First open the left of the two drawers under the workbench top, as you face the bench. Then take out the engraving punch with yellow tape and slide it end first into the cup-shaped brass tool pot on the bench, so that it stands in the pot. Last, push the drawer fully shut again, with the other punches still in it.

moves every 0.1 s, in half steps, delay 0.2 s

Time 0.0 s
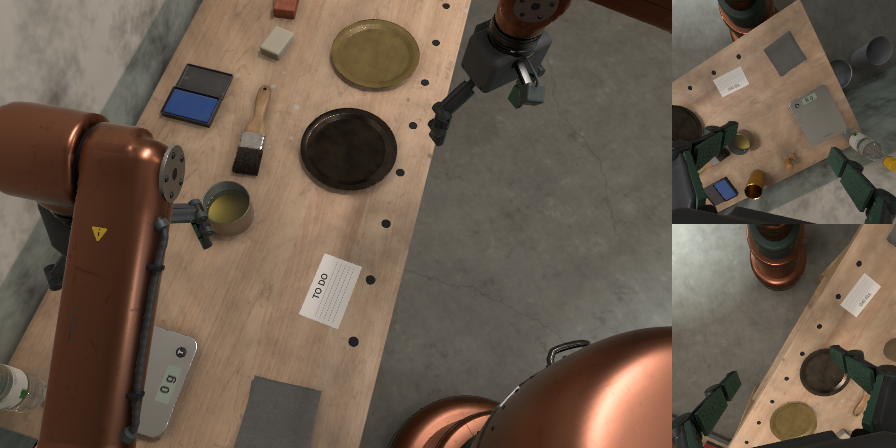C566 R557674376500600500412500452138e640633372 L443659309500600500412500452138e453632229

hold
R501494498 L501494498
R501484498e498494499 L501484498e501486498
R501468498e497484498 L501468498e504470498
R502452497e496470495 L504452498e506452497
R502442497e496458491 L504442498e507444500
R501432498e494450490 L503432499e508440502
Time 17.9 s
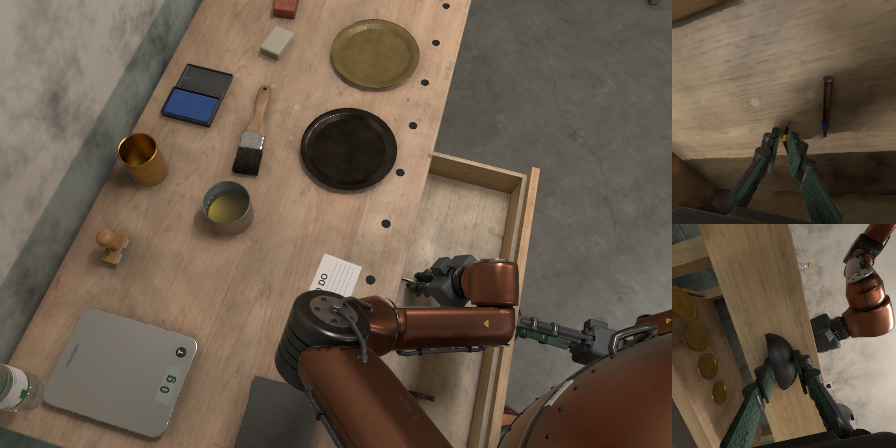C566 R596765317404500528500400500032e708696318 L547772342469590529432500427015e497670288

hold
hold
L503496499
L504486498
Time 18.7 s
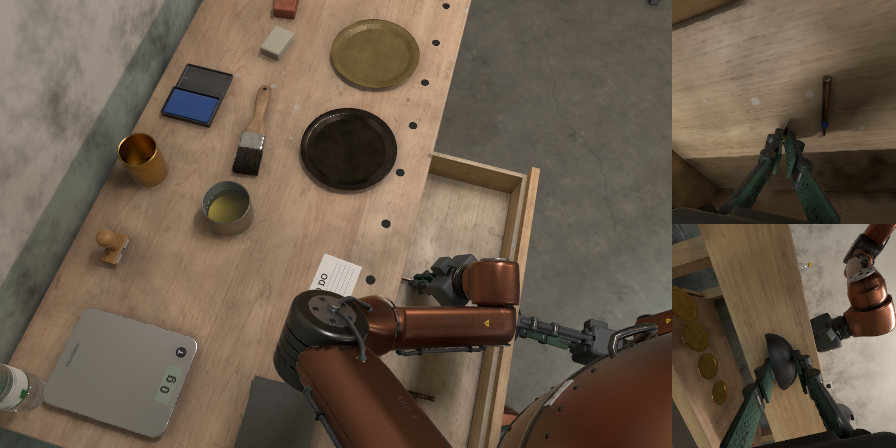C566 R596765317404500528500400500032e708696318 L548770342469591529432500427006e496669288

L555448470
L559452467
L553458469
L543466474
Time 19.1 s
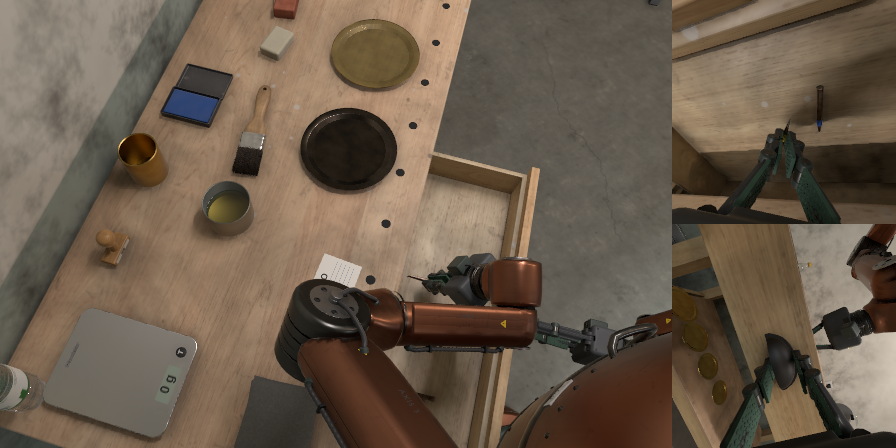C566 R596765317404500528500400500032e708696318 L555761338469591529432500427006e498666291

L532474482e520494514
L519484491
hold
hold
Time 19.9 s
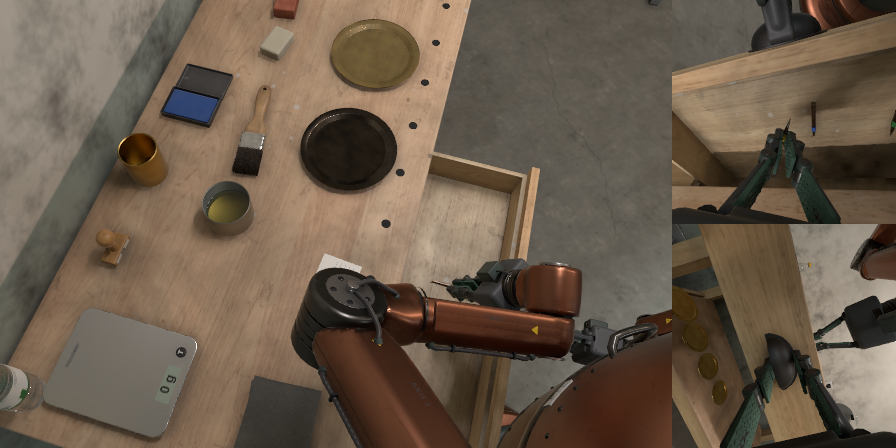C566 R596765317404500528500400500032e708696318 L564754333469591529432500427006e502665294

L504404498485520510500e500426528
L506386497481524512500e502412532
L505374499480526514500e507404532
L505370499478528515500e509402528
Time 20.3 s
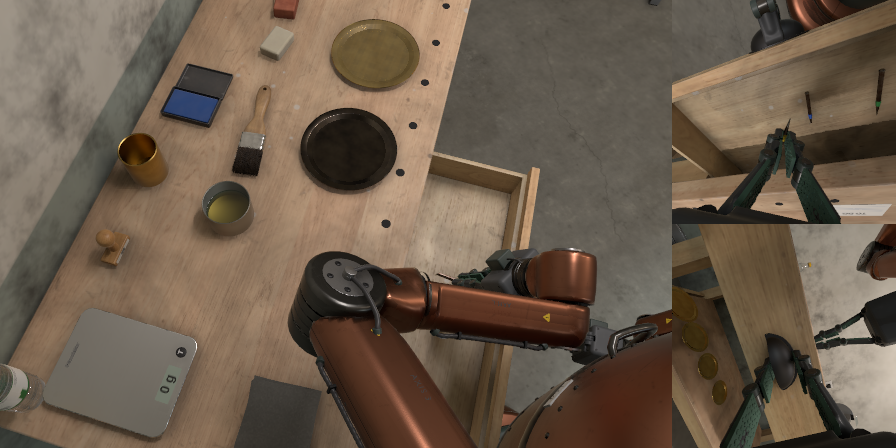C566 R596765317404500528500400500032e708696318 L564741333468591526425492434006e501658297

L503368499478530515500e513394526
L492374502476530516500e515370522
L481380505475532515500e509366512
L462396513474532517500
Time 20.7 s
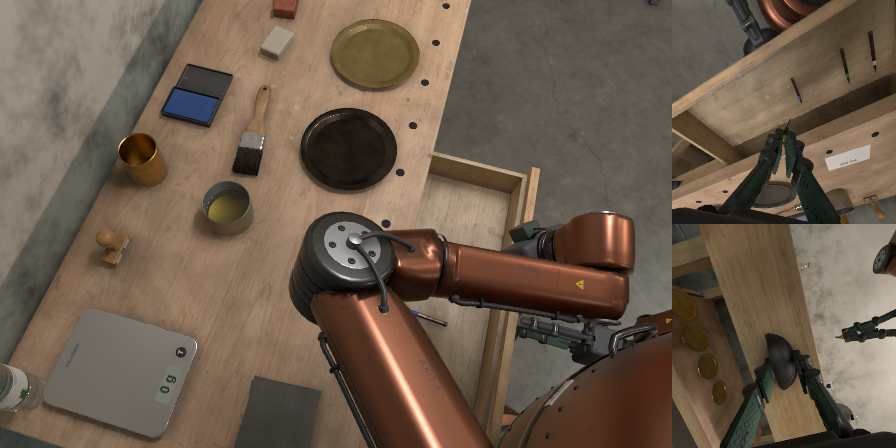C566 R596765317404500528500400500032e708696318 L565718333465591520416479450006e502641302

L450412517474534517500
L433434523474534517500
L421448528475534515500
L407464531475534515500
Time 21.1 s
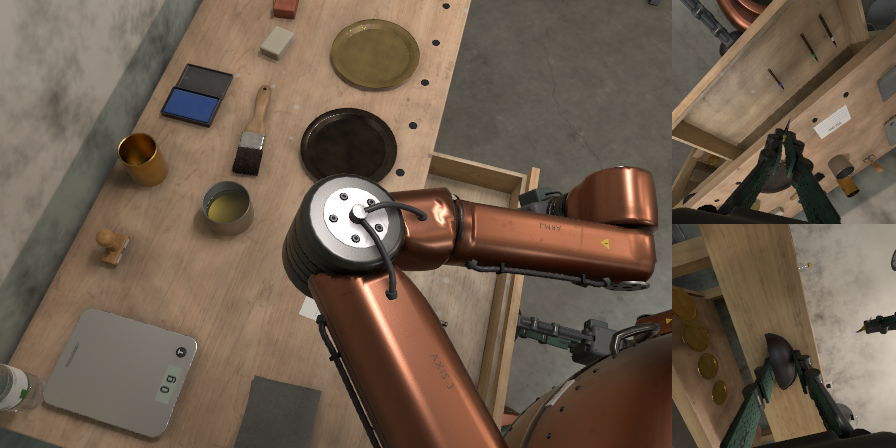C566 R596765317404500528500400500032e708695318 L558701335459590514411464473006e502620302

L398474535476534516500
L393482537475534518500
L392484538475534518500
L393484537475536518500
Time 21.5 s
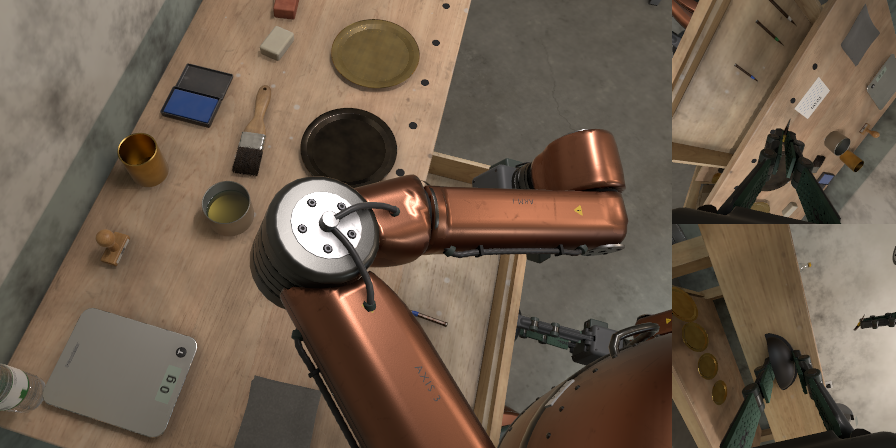C566 R596765317404500528500400500032e708695318 L542694341454588509411454498006e495613298

L392484538476536516500
L393484537476536516500
L393486537476534516500
L392484538476534516500
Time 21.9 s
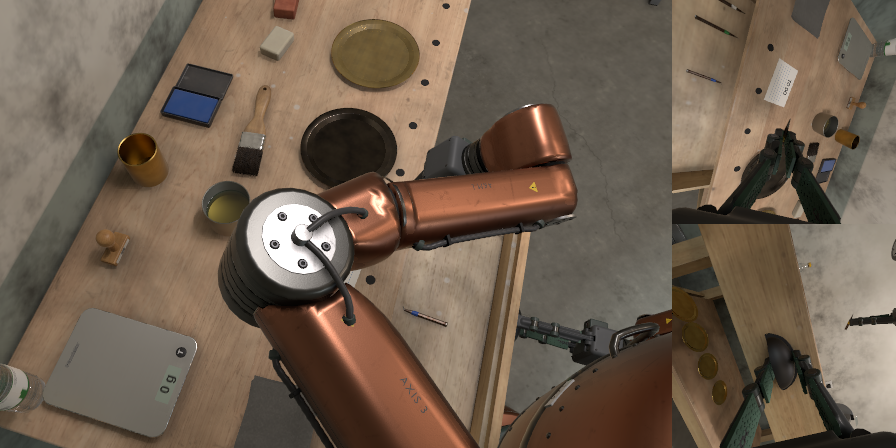C566 R596765317404500528500400500032e708695318 L523692347447585506419447524006e489610293

L392486538476534516500e482484480
L392484538476536516500e485482482
L393486537476536516500
L393484537475536518500
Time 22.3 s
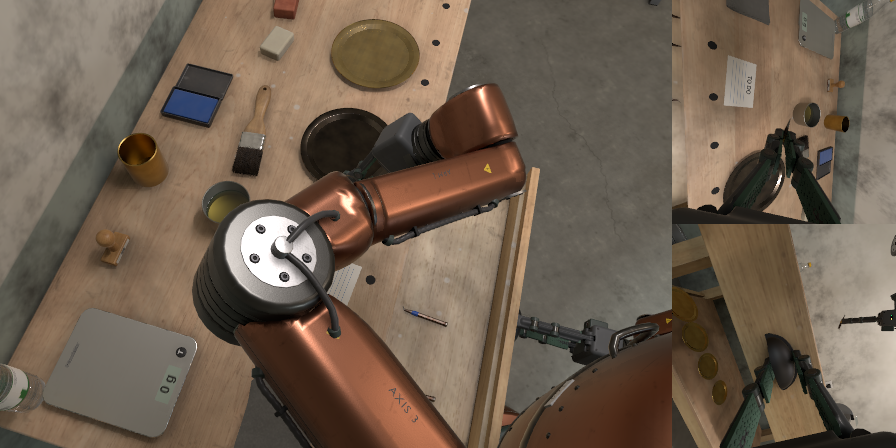C566 R596765317404500528500400500032e708695318 L503690354441580506431446548006e485608289

L393484537476536516500
L392484538476536516500
L392484538476536516500
L392486538476534516500
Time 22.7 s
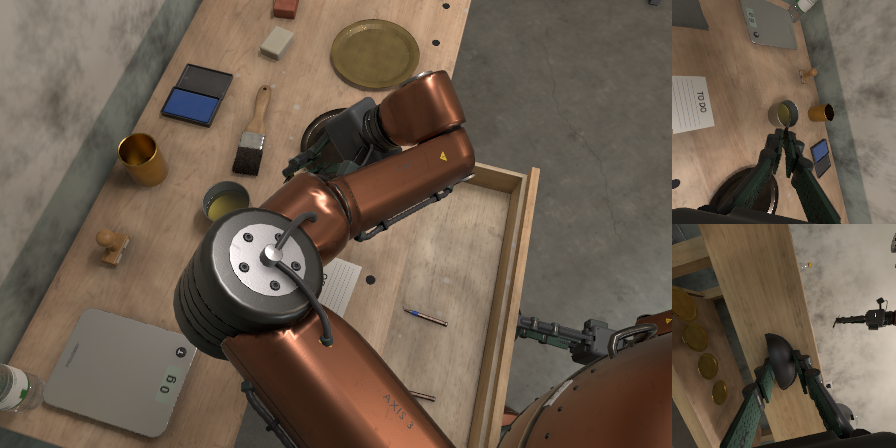C566 R596765317404500528500400500032e708696318 L484687361434575507449449569006e482606286

L393486539476534516500
L393486539476536516500
L394486538476536516500
L394486538476536516500
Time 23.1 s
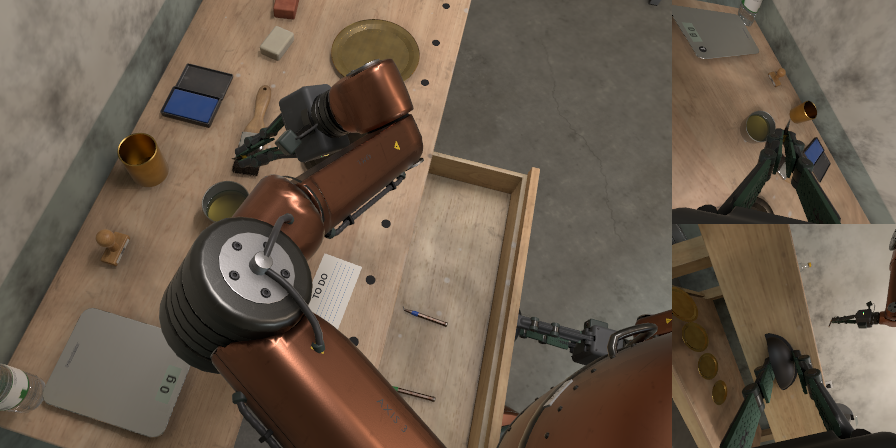C566 R596765317404500528500400500032e708696318 L465685368430570510469457585006e480606284

L393486539476536516500
L393486539476536516500
L392486538476536516500
L392490538478536517500
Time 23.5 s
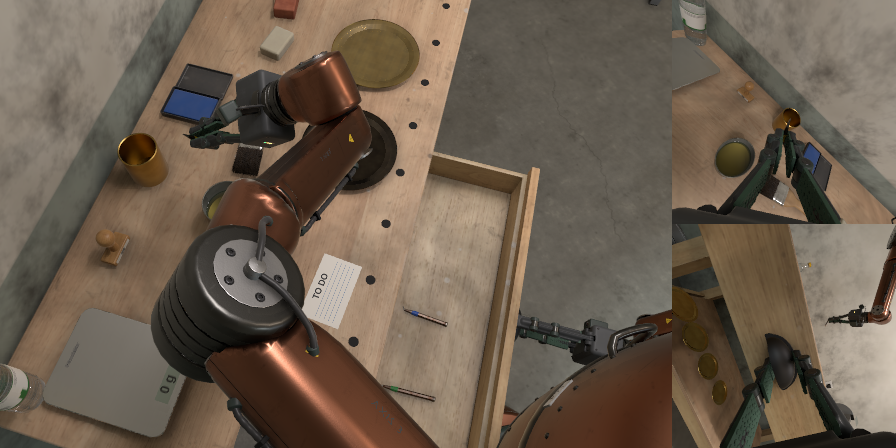C566 R596765317404500528500400500032e708696318 L446682375426565515492470595006e478608283

L393496539478536517500
L399508538479534516500
L405518535480532514500e503536511
L419528531481528512500
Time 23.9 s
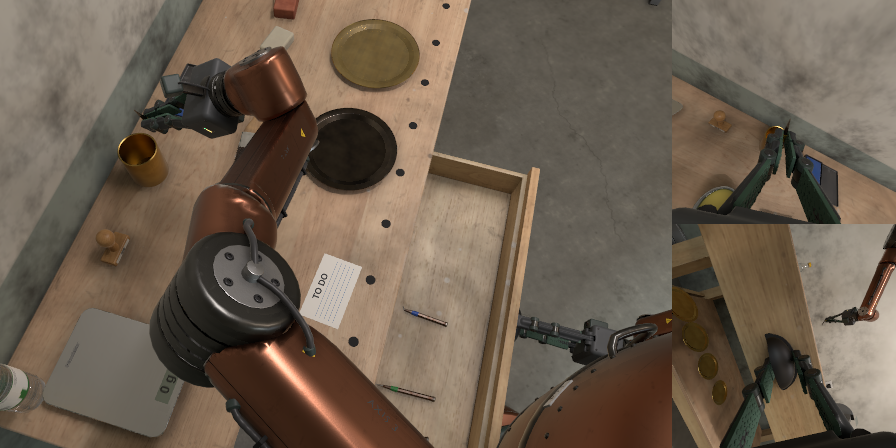C566 R596765317404500528500400500032e708696318 L426681382423561521515484598006e477611282

L432532525485524510500
L451532520489520507500
L464526514494514506500
L481514509498508503500
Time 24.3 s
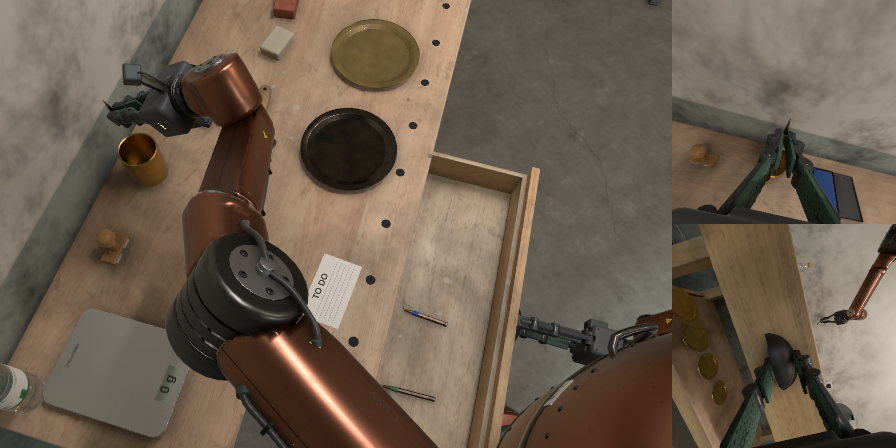C566 R596765317404500528500400500032e708696318 L411686387423559527531497595006e478618285

hold
hold
hold
hold
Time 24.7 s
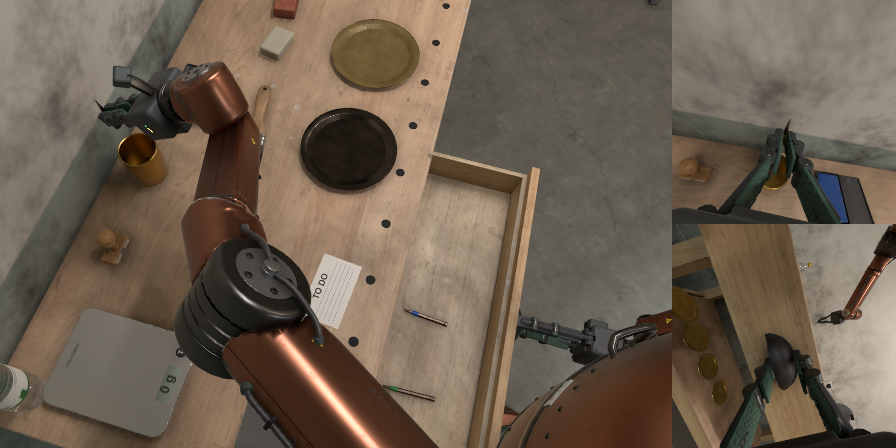C566 R596765317404500528500400500032e708696318 L408688388424558529536500593006e479623286

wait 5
L504508498499500502500
L505522499
L507542500499502502500
L503554502
L503566499
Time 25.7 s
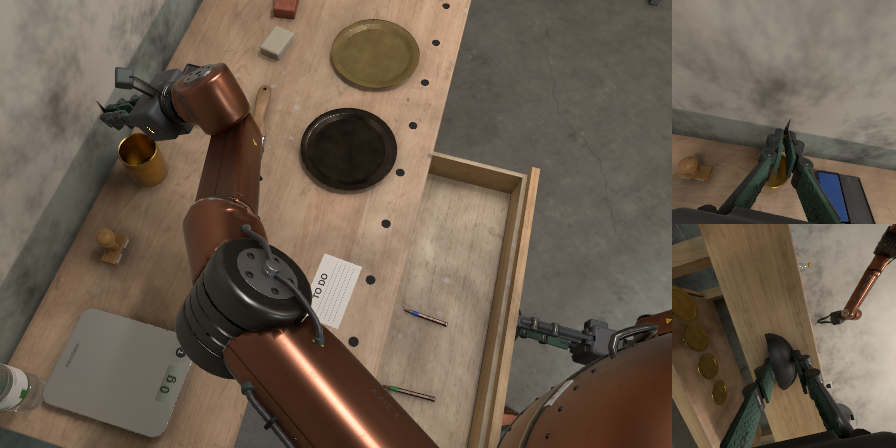C566 R596765317404500528500400500032e708696318 L408690388423557529536500593006e479624286

L500570500
L501570498
L501564498
L503552499
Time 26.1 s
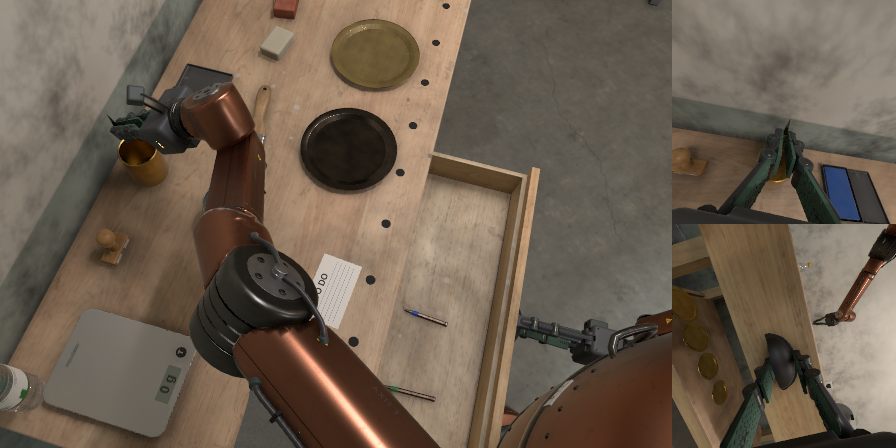C566 R596765317404500528500400500032e708695318 L408701388423557529536501593006e481632288

L501540498e516530509
L501526498
L501518498
L501510498
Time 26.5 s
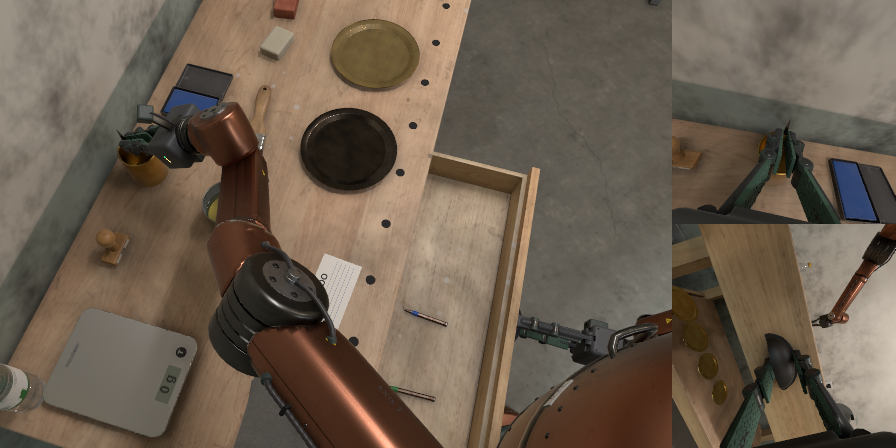C566 R596765317404500528500400500032e708695318 L408711388423557529536501593006e484640289

hold
hold
hold
hold
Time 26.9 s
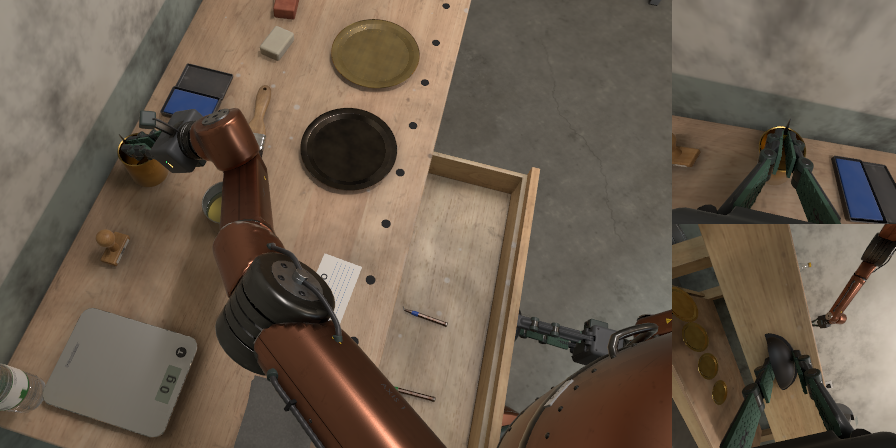C566 R596765317404500528500400500032e708695318 L408714388423557530536501593006e485642290

L501500498
L501504498
L501508498
L500508500
L500508500
L503510499
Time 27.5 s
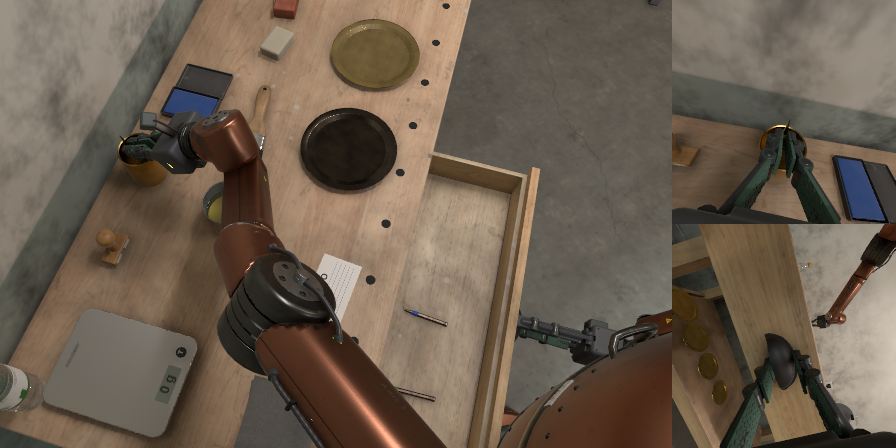C566 R596765317404500528500400500032e708695318 L408715388423557529536501593006e485643290

R500500500 L501498498
hold
hold
hold
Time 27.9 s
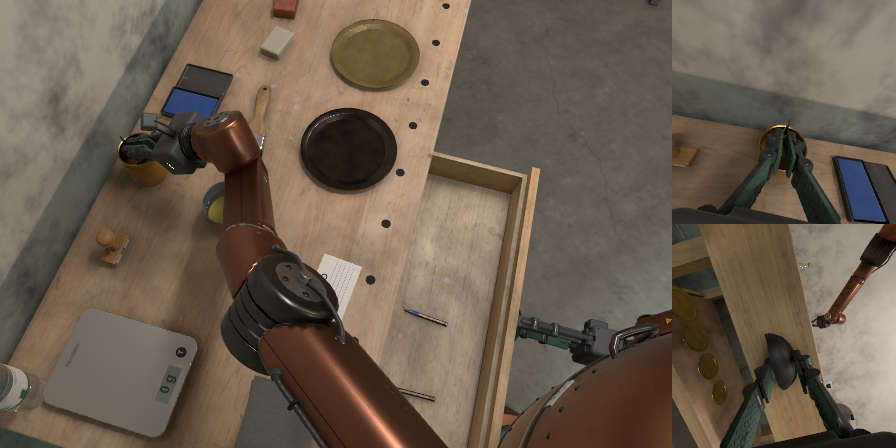C566 R596765317404500528500400500032e708695318 L408715388423557530536501593006e486644290

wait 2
L500500500500500500515
L502500501500500500511
hold
L503500499
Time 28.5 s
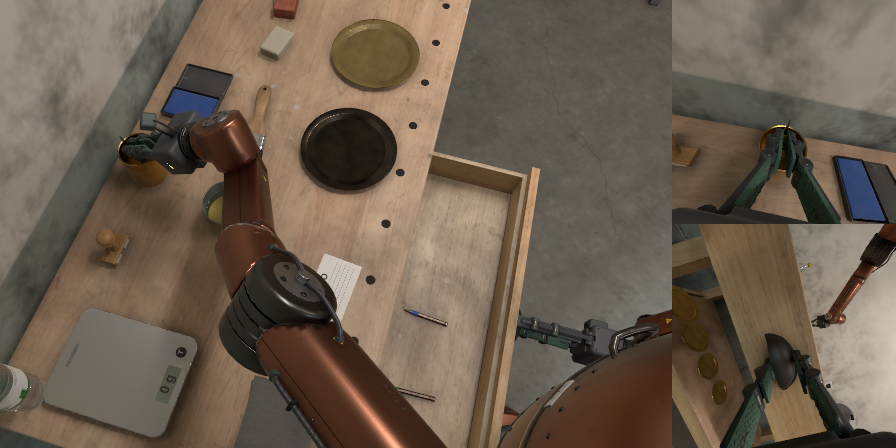C566 R596765317404500528500400500032e708696318 L408715388423557530536501593007e485643290

hold
L504492498
L510484494500500500503
L521470492
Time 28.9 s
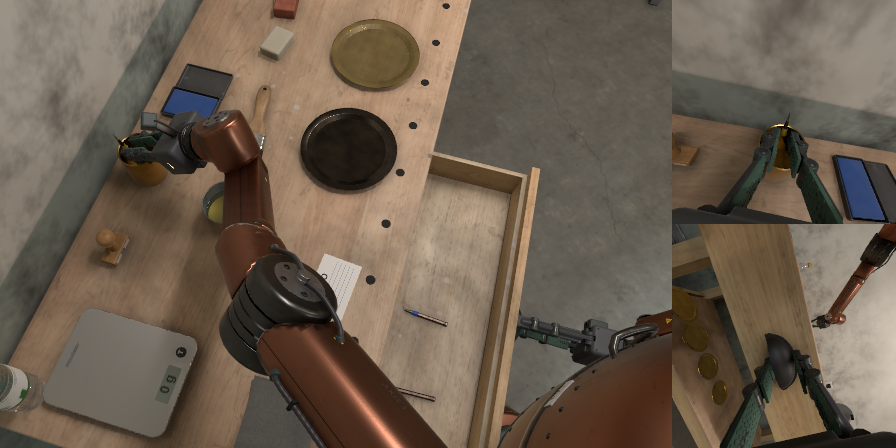C566 R596765317404500528500400500032e708696318 L409715388423557530536501593018e485643290

L529460487500500500510
L538446487
L542438483500500500515
L549426480
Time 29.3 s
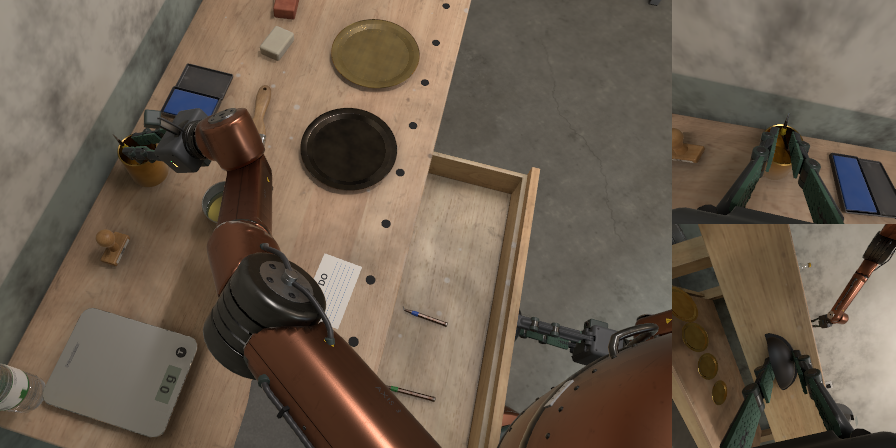C566 R596765317404500528500400500032e708696318 L412711387423557530536500593024e482637288

L553418478498498499521e479416476
L554414479e484414479
L553418480498498499516e492420479
L545432482
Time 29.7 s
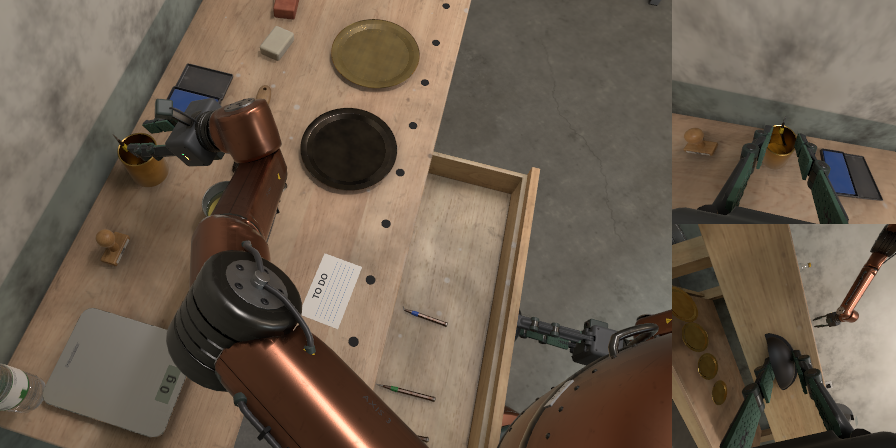C566 R596765317404500528500400500032e708696318 L420699384423557530537500593045e476623283

L534446485
L520466489
hold
hold
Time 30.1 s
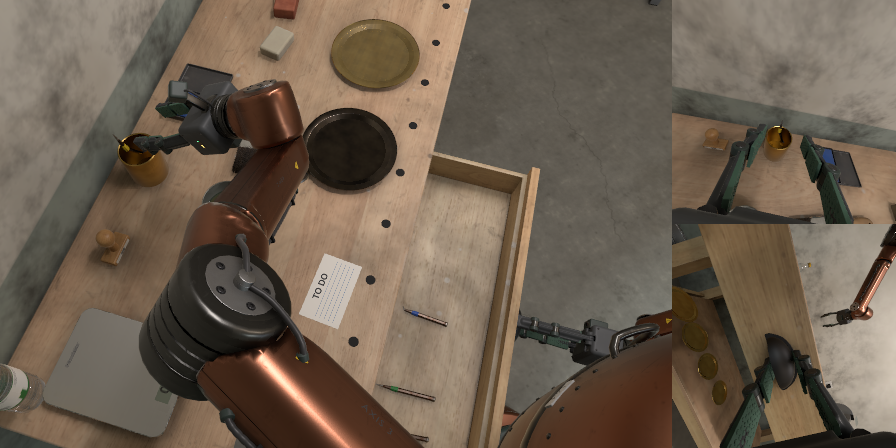C566 R596765317404500528500400500032e708695318 L428686381423557530536500593060e475611280

hold
hold
hold
hold
hold
